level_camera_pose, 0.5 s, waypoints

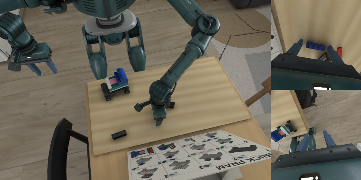R -368 511 393, 0 100 0, -99 0 -16, 50. L 64 721 294, 0 100 0, -11 0 99, 86. Base. Camera 752, -4 86 50, 100 4 0
R408628348500600500401500484050 L516680323500600500489500599086 B500500500

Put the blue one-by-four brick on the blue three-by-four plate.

L516681323500600500488500599051
